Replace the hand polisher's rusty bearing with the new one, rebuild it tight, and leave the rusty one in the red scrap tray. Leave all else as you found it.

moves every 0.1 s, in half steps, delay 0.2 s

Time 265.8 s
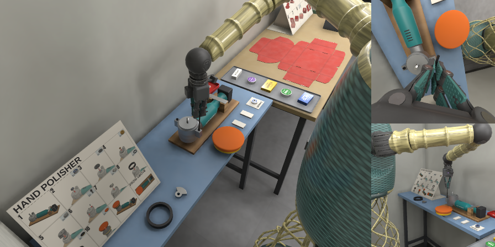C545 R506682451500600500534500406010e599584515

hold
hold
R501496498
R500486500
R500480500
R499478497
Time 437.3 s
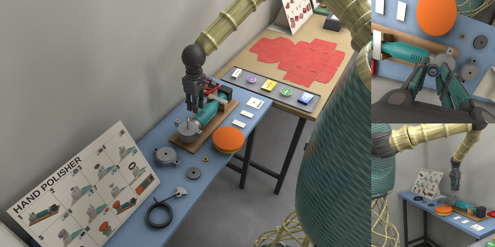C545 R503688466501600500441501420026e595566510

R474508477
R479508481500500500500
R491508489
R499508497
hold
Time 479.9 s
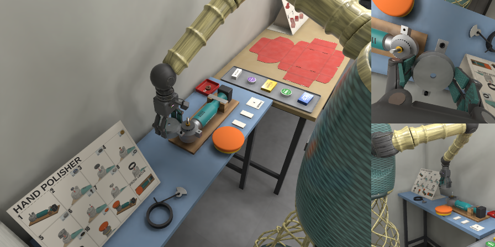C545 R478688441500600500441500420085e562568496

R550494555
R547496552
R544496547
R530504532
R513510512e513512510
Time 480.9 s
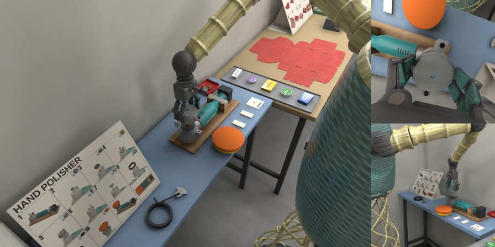C545 R494689459500600500441500420085e584568507

hold
hold
R501504498
R503510499
R503516499
R500520500500498500500
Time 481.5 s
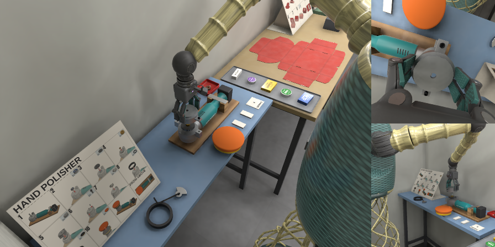C545 R494690459500600500441500420085e584568507

R500524500
R500524500
R501518498
R501512498
hold
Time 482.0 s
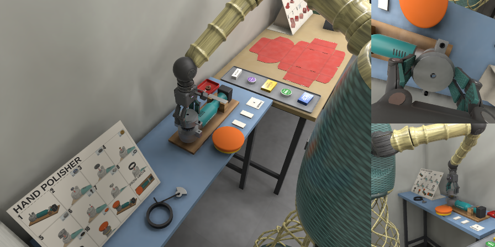C545 R494696459500600500441500419085e582571507

hold
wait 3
R500500500
R500504500
R500506500
R499506497
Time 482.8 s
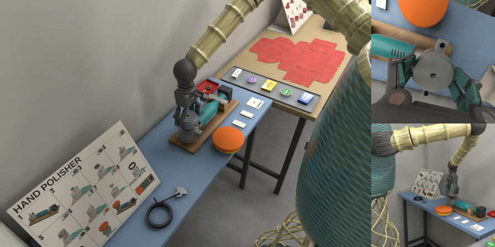C545 R494697459500600500441500419085e581572507

R499506497
R501506498
R500504500
R500502500
hold
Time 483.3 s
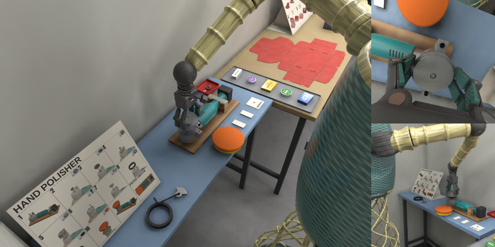C545 R494699459500600500441500419085e580573507

hold
hold
R500502500
R500506500
R500510500
R498514499
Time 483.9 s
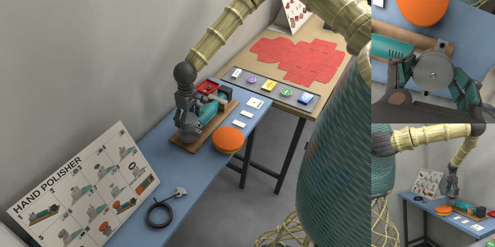C545 R494700459500600500441500419085e580574507

R501514498
R501510498
R500506500
R500506500
R501506498
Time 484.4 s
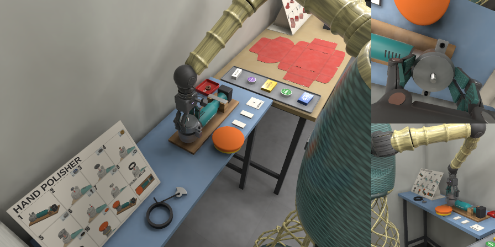C545 R494704459500600500441500419085e579576507

R501504498
R501502498
R501502498
hold
hold
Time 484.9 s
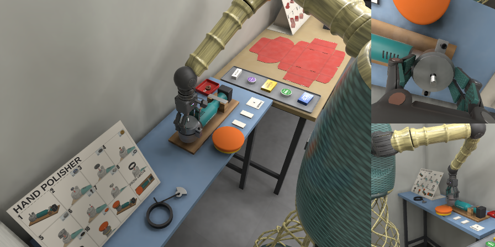C545 R494706459500600500441500419085e578576507

hold
hold
R499496497500502500500
hold
hold
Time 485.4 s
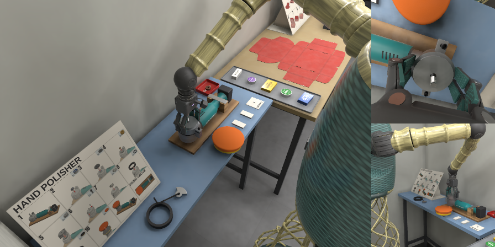C545 R494706459500600500441500419085e578577507

R500498500500502500500
hold
hold
R501498498
hold
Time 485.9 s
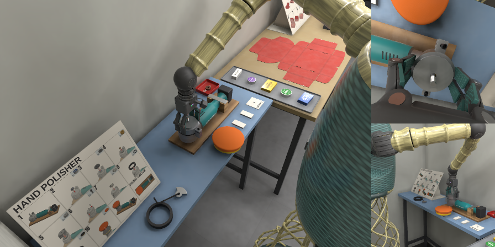C545 R494706459500600500440500420085e578577507

hold
R500498500500502500500
hold
hold
hold
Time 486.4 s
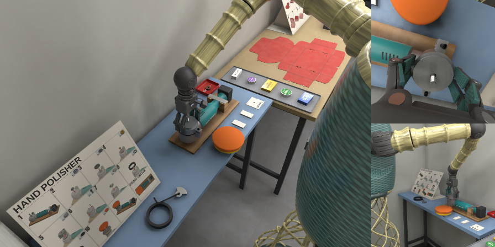C545 R494706459500600500439500421085e578577507

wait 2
R500498500500498500500
R500498500500496500500
hold
R501498498500498500500
R501498498500496500500
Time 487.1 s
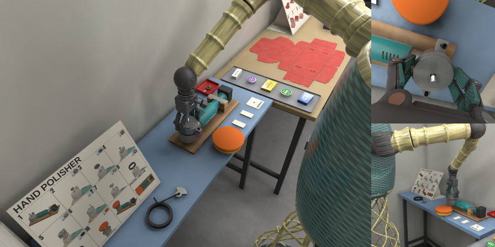C545 R494706459500600499440500420085e578577507

hold
R500498500
hold
hold
R498498499500502500500
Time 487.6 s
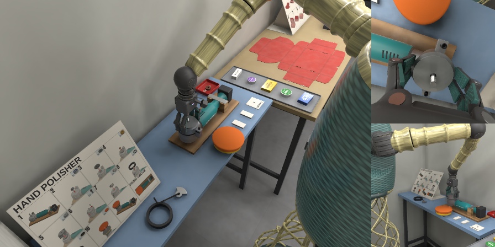C545 R494706459500600499442500419085e579577507

hold
R499498497502502501500
R501500498502502501500
R501502498500502500500
R500504500
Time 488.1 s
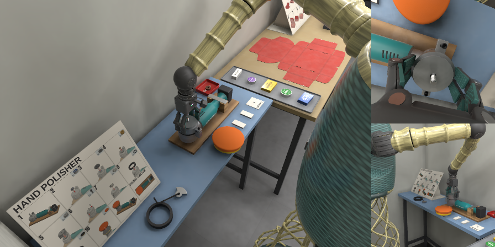C545 R494705459500600500441500419085e578576507

hold
R500502500
hold
hold
hold
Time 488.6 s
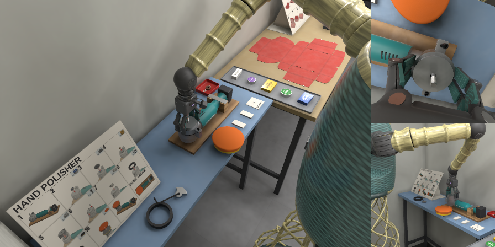C545 R494707459500600500440500420085e578577507

R498496499
hold
R498496499
hold
hold
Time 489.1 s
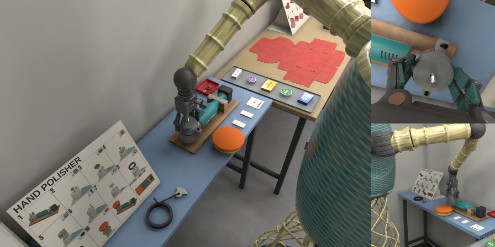C545 R494706459500600500440500420085e578577507

R500498500500498500500
hold
hold
R498500499
R498500499500498500500
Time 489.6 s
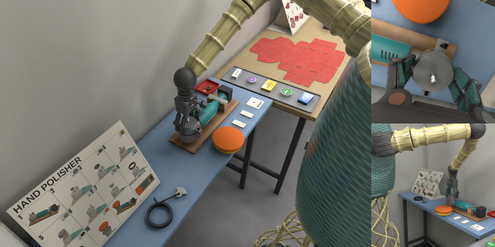C545 R494706459500600500441500419085e578577507

hold
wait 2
R498496499
hold
R497492501
R497488501
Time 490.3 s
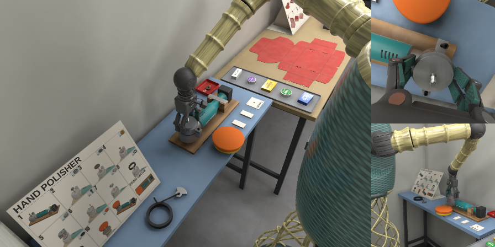C545 R494706459500600500441500419085e578577507

R497486501500502500500
R497486501
R497486501
R497490501
hold
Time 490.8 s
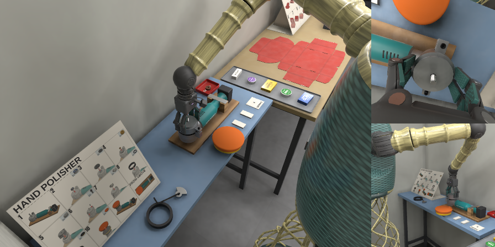C545 R494705459501600499441500419085e578576507

hold
hold
R497498501502500501500
R497498501503498503500
hold
R497500501501498503500
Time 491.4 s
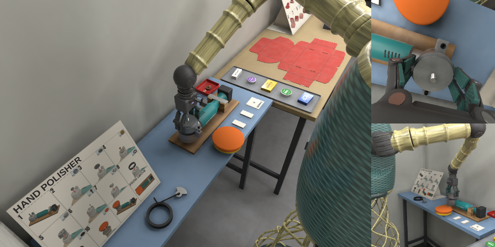C545 R494704459500600500441500419085e579575507

hold
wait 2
R497500501
R497500501500498500500
R497502501
hold
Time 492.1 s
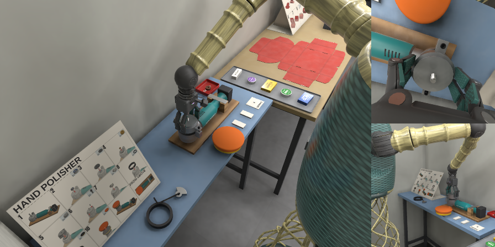C545 R494704459498600501442500418085e579575507

R499504502
R499504502
R499504502
hold
R499504502
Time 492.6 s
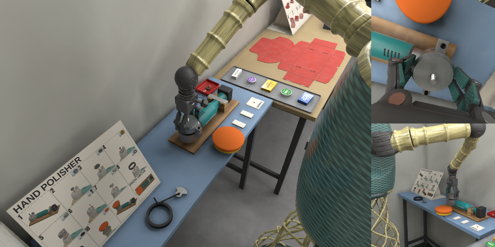C545 R494705459498600501443500418085e579575507

hold
hold
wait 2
R500502500
R500502500500502500500
R501504498500504500500
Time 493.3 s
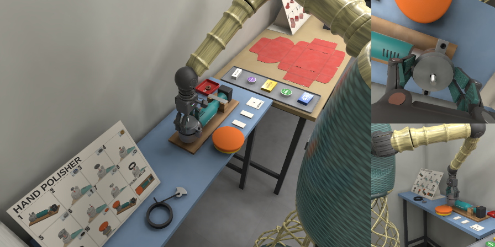C545 R494705459498600501443500418085e579576507

R501504498500504500500
R501504498
R500504500
R500504500
R500506500
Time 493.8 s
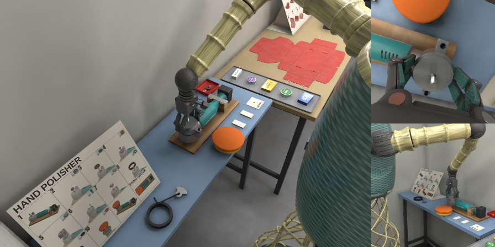C545 R494706459498600501441500419085e578576507

R500506500
R500510500
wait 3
R501506498
R501502498500500500516
R502500501
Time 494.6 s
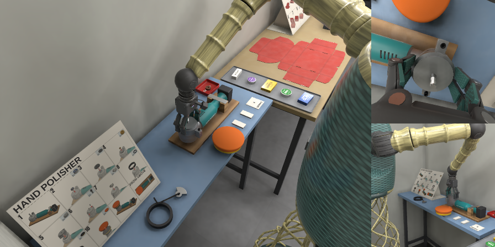C545 R494707459498600501441500419085e578577507

R502498501
hold
R500496500
hold
hold
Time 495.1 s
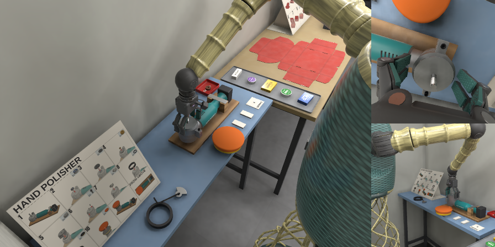C545 R494707459498600501441500419101e578576507

hold
R501482498500508500500
R501462498500514500500
R498442499500522500500
R499432497499526497497
R497436491499522496500
